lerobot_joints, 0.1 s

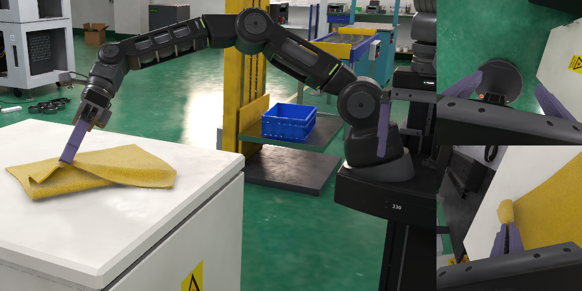R joints 79 35 32 60 18 52 -27, 510 -718 981, 74 4 -67, -47 -68 -56, 4. L joints -60 21 -20 97 -8 76 43, 388 -47 1061, 0 0 -100, 0 -100 0, 110. Torso joints 521. Camera 1269 -26 1347, -86 -39 -32, -42 91 2
{"right_j1.pos": 79.3, "right_j2.pos": 35.0, "right_j3.pos": 32.4, "right_j4.pos": 60.0, "right_j5.pos": 17.8, "right_j6.pos": 51.8, "right_j7.pos": -27.4, "right_grip.pos": 4, "left_j1.pos": -60.3, "left_j2.pos": 21.2, "left_j3.pos": -20.1, "left_j4.pos": 96.9, "left_j5.pos": -8.1, "left_j6.pos": 76.4, "left_j7.pos": 43.5, "left_grip.pos": 100, "t1.pos": 521.3}

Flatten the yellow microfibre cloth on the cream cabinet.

{"right_j1.pos": 80.9, "right_j2.pos": 40.8, "right_j3.pos": 32.7, "right_j4.pos": 53.1, "right_j5.pos": 19.1, "right_j6.pos": 55.9, "right_j7.pos": -30.0, "right_grip.pos": 0, "left_j1.pos": -60.3, "left_j2.pos": 21.2, "left_j3.pos": -20.1, "left_j4.pos": 97.0, "left_j5.pos": -8.1, "left_j6.pos": 76.4, "left_j7.pos": 43.4, "left_grip.pos": 100, "t1.pos": 521.4}
